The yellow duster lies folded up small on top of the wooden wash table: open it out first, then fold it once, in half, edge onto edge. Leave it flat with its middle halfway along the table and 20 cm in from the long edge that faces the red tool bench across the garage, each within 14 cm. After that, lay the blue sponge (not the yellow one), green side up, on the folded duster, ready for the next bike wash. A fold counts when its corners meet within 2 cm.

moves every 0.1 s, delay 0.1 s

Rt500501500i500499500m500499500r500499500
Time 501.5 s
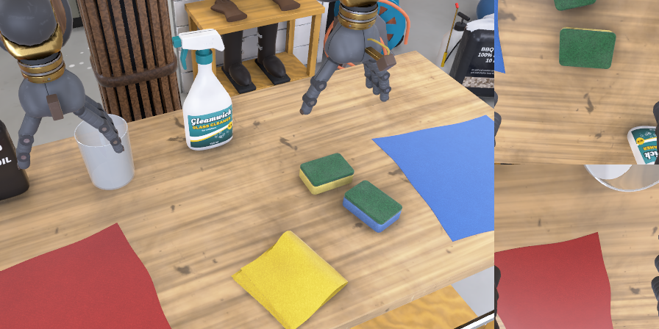C543 R427631399500600500592500540126t500425645i523574647m500574647r477574647e394600473 L543626429500600500409500460126t500576645i523426647m500426647r477426647e509583506

R507499498499500498500t500509500i500491500m500491500r500491500 L500494500498502500500
R519498494496500496500t500512500i500488500m500488500r500488500 L500486500496504501500
R533496490493499493500t500511499i500489499m500489499r500489499 L500478500493507501500
R544495486491499490500t500508499i500490499m500490499r500490499 L502470500490509502500
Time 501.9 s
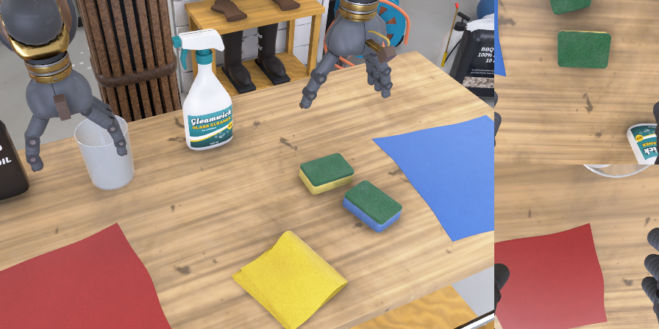C543 R435630396506600495591497541108t500436645i523562647m500562647r477562647e398599473 L543620429499600494406497465126t500576645i523426647m500426647r477426647e510585508

R550494484490499489500t500507500i500489500m500489500r500489500 L502466500489510502500
R551494484489499489500t500506500i500488500m500488500r500488500 L502465499489511502500
R551495483489500488500t500507500i500488500m500488500r500488500 L501466499489511502500
R550495483489500488500t500507500i500488500m500488500r500488500 L501465499489511502500
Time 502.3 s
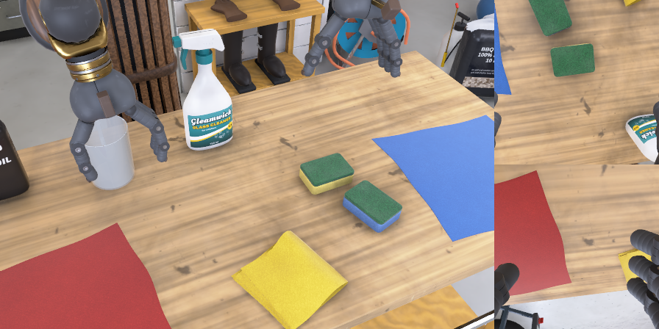C543 R457628388522595480590488543087t500443645i523548647m500548647r477548647e407595473 L544605428494597477402490482126t500576645i523426647m500426647r477426647e514586511

R550495483489499488500t500508499i500488500m500488500r500488500 L500465499489511503500
R551495483489499488500t500509499i500488500m500488500r500488500 L501465499488511503500
R551495484489499488500t500510500i500489500m500489500r500489500 L502466499488511502500
R551495483488499488500t500511500i500495500m500495500r500495500 L502465499489511502500
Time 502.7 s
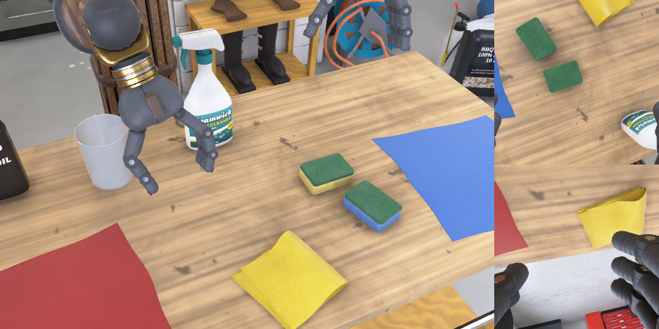C543 R480626380538586466586480547064t500452645i523534647m500534647r477534647e415590473 L544590427486591462401485501126t500576645i523426647m500426647r477426647e521584513

R550495483488499488500t500511500i500496500m500496500r500496500 L502465498489511503500
R550496483489499488500t500512500 L501466498489511503500
R544496485490500490500t500501500i500499500m500499500r500499500 L501470499490509502500
R534496489492500492500t500507499i500494499m500494499r500494499 L501477499492507501500
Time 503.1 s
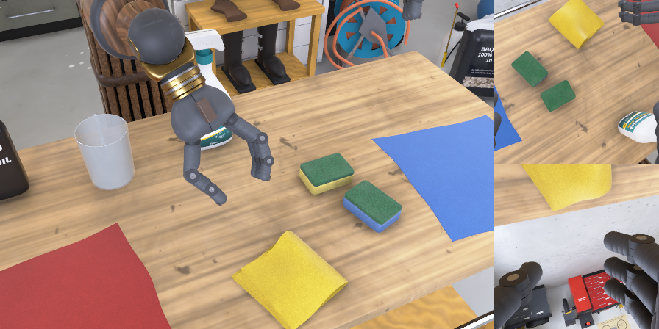C543 R502624373551573454582474551050t500463645i523530647m500530647r477530647e422580469 L545575426476584451403484519126t500576645i523426647m500426647r477426647e527579514

R520498493495500495500t500504500i500499500m500499500r500499500 L500487500495505501500
Rt500505500 L500494500
Rt500504500i500499500m500499500r500499500 L499498500
Rt500511498i500494499m500494499r500494499
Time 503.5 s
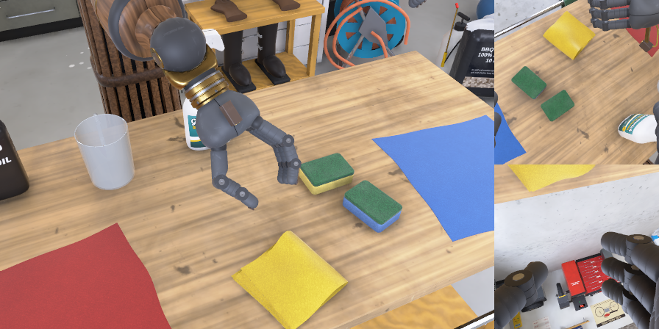C543 R507624371554568451581473552044t500467645i523529646m500529646r477529646e424575467 L545571426473581448404484524126t500576645i523426647m500426647r477426647e529578514

Rt500502500i500501500m500501500r500501500
hold
hold
R500503500e500503499 L500504501e500504500
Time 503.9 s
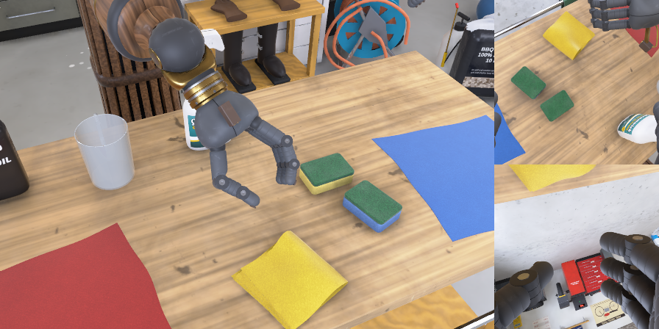C543 R507624371554568451581473552041t500470645i523529646m500529646r477529646e424576467 L545571426473581448404484524126t500576645i523426647m500426647r477426647e529578514

R500509500e500509499 L500509501e500510500
R500515500e500516500 L500515500e500515500
R500520500t500499500e500519500 L500520499e500519500
R500525500e499519499 L500525500e499523501
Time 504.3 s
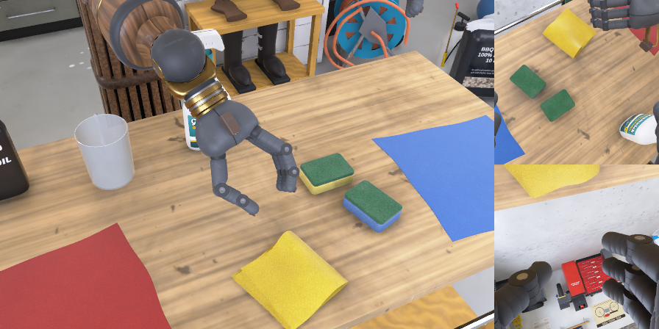C543 R507630371554568451581473552042t500470645i523529646m500529646r477529646e424581467 L545578426473581448404484524126t500576645i523426647m500426647r477426647e529585515

R500524500e499519499 L500524501e499523502
R500520501e500520499 L500520501e500521500
R500519501e500521500 L499519500e500520500
R499520501e500521500 L499520500e500520499
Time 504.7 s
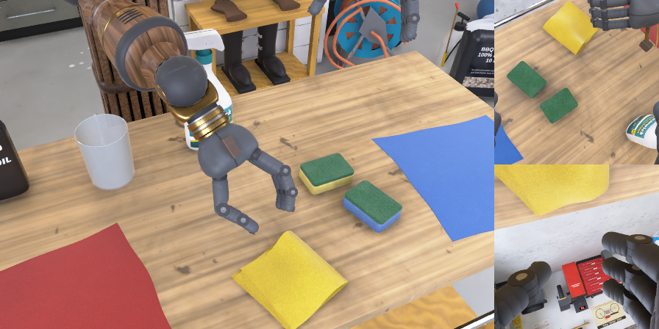C543 R507640371554568451581473552042t500469645i523529646m500529646r477529646e424590467 L545588426473581448404484524126t500576645i523426647m500426647r477426647e529594515

R499520500e499520499 L500520500e500520500
R500518500e500520500 L500518500e500519500
R500518500e500520500 L500518501e500519500
R500519501e500520500 L500519501e500520500
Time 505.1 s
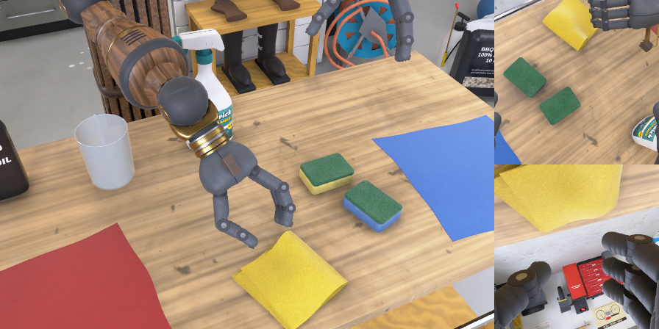C543 R507649371554568451581473552042t500469645i523529646m500529646r477529646e424599467 L545597425473581448404484524126t500576645i523426647m500426647r477426647e529603515

R500520501e500520499 L500520501e500520500
R500520500e500520499 L500520500e500520500
R500520500e500520499 L500520500e500521500
R500519500e499521500 L499519500e500520499
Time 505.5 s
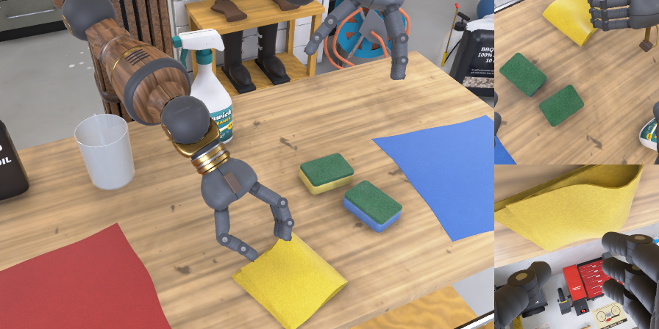C543 R507658371554568451581473552042t500469645i523529646m500529646r477529646e424608466 L545606426473581448404484524126t500576645i523426647m500426647r477426647e529612515

R500517500e500522500 L499517500e500519499
R499514501e500523501 L500514501e501517498
R499509501e500515501 L500508501e501511499
Re500505500
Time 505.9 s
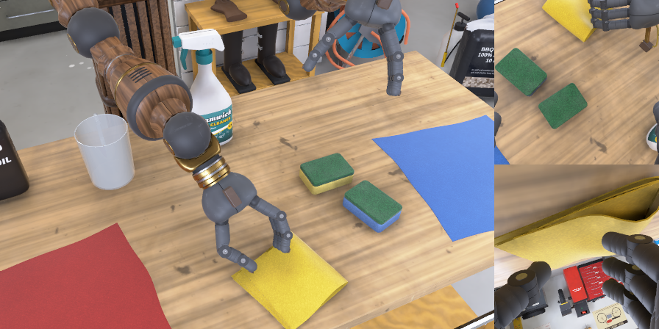C543 R507665371554568451581473552042t500469645i523529646m500529646r477529646e424617467 L545613426473581448404484524126t500576645i523426647m500426647r477426647e529619514

hold
hold
hold
R500500500 L500501500
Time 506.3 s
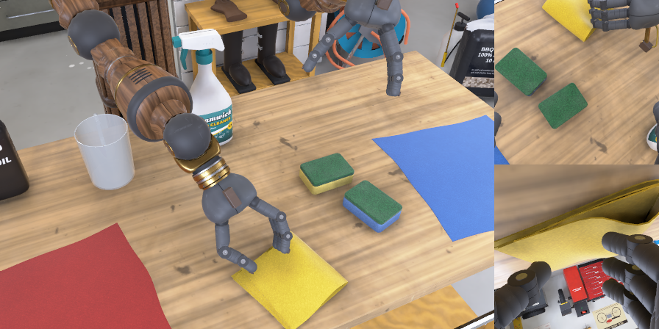C543 R507665371554568451581473552042t500469645i523529646m500529646r477529646e424617467 L545612426473581448404484524126t500576645i523426647m500426647r477426647e529619514

R500501500
R500502500
R500504500
R500505500
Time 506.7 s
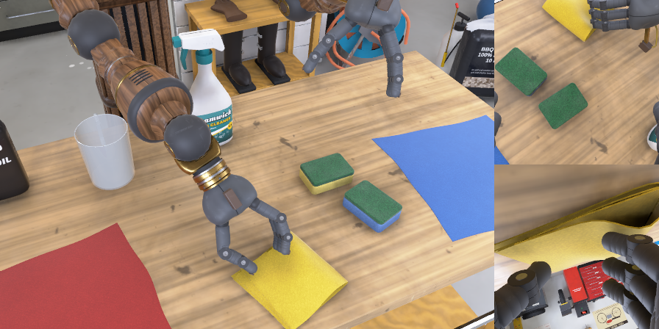C543 R507666371554568451581473552042t500469645i523529646m500529646r477529646e424616467 L545613426473581448404484524126t500576645i523426647m500426647r477426647e529619514

R500506500
R500506500
R500505500
R499505500
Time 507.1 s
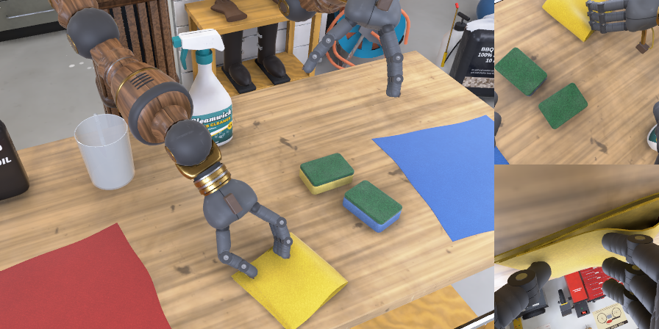C543 R508668370554568451581473552042t500469645i523530646m500529646r477529646e424615466 L545613426473581448404484524126t500576645i523426647m500426647r477426647e529619514

R499506501
R500500500
hold
Ri500499500
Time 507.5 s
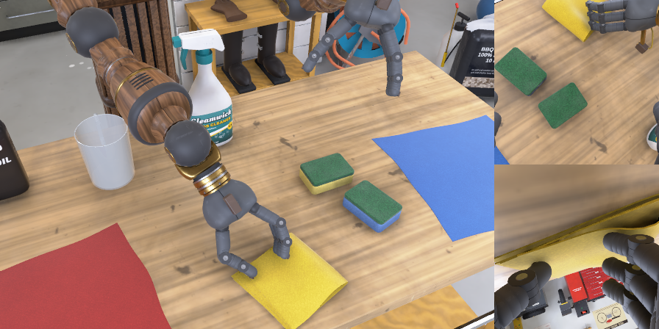C543 R507668370554568451581473552042t500470645i523530646m500529646r477529646e424615466 L545613426473581448404484524126t500576645i523426647m500426647r477426647e529619515

hold
Rt500499501
hold
Ri500498500
R496501501501501502500
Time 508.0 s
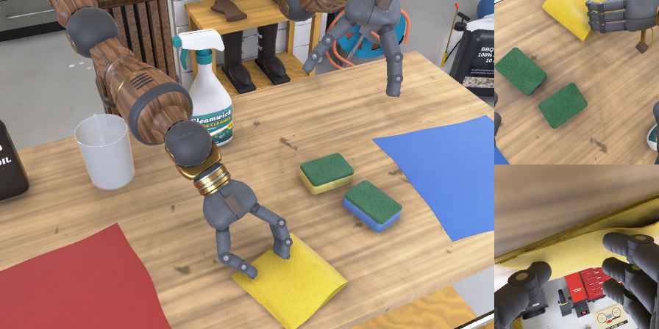C543 R507668370554568451581473552042t500469645i523530646m500529646r477529646e424615466 L545612426473581448404484524126t500576645i523426647m500426647r477426647e529619514

R489502503502501504500t500499500
R481502504504501506500
R475502505506501508500t500498500
R473503506508501509500
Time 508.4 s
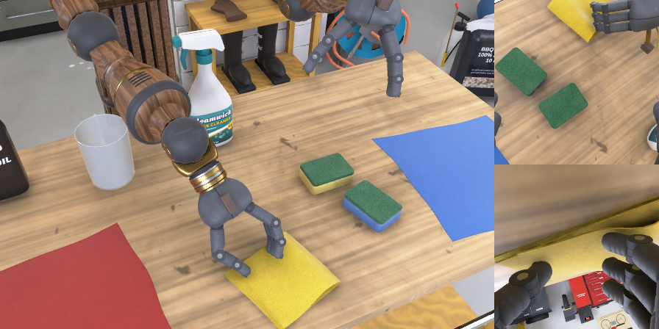C543 R502668372549574453583476550042t500470645i523529647m500529646r477529646e422619468 L545613426473581448404484524126t500576645i523426647m500426647r477426647e529619515

R473503507509501509500
R474503509509503509500t500497500
R475503512509505509500
R476504513509506509500
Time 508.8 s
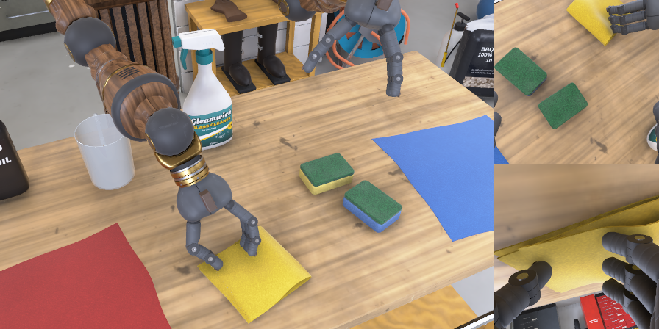C543 R491668375538584462588481544042t500470645i523529646m500529646r477529646e420622469 L545613426473581448404484524126t500576645i523426647m500426647r477426647e529619515

R476504514509506509500i500499501
R477503515510506509500t500497501i500500501
R477504516510507509500
R478504517510507509500
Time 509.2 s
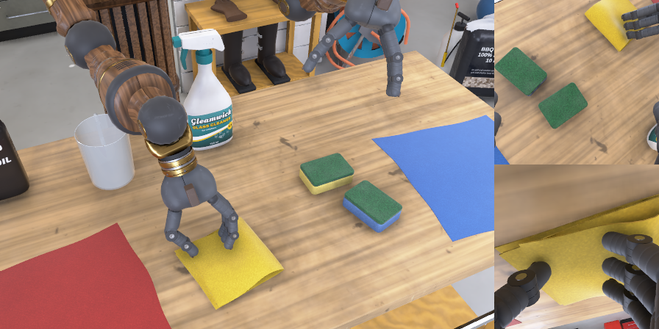C543 R481669381524593471593486534043t500468645i523530647m500529646r477529646e420624470 L545612426473581448404484524126t500576645i523426647m500426647r477426647e529619515

R479504519510506509500
R479504520510506508500
R480503520510507508500t500499500
R480503521510507507500i500499500
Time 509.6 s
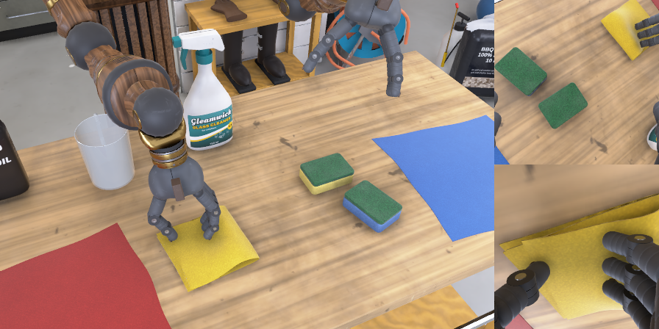C543 R471669390511598483597493523044t500468645i523530647m500529646r477529646e419626471 L545613426473581448404484524126t500576645i523426647m500426647r477426647e529619515

R481503523509506506500
R483503521506505505500
R487503517503504503500
R492502511t500501500i500499500
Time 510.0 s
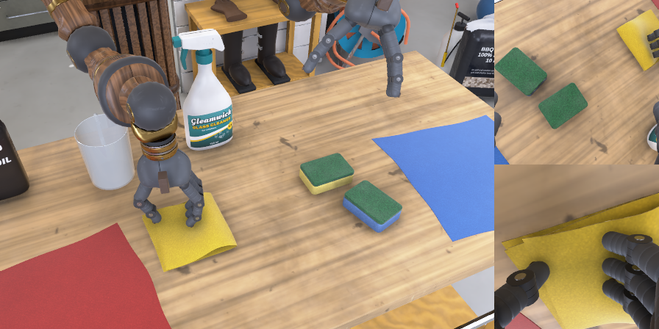C543 R464669398504600493599497514044t500468645i523529647m500529646r477529646e418630475 L545613426473581448404484524126t500576645i523426647m500426647r477426647e529619515

R497502505501501501500
hold
hold
R500500501
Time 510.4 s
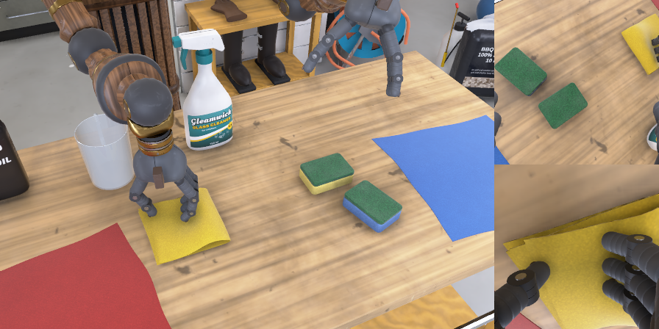C543 R463669400503600494599498512043t500468645i523529647m500529646r477529646e418631475 L545613426473581448404484524126t500576645i523426647m500426647r477426647e529619514

R499493501
R499484500500501500500
R500481499501505499500
R500483498502510499500i500501500
